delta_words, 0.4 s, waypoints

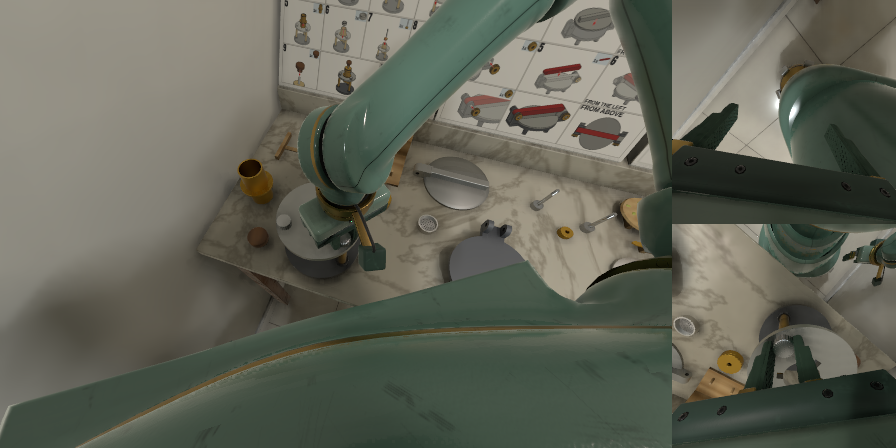R 12 389 166, 0 100 1, -85 1 -53, 24. L -240 883 -72, 0 100 0, 97 0 26, 110. Base. Head -15 64. Camera 1351, 0 90 44, 100 0 0

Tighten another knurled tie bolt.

R right 0 cw 4 close 6 L right 0 B500500500 E500500
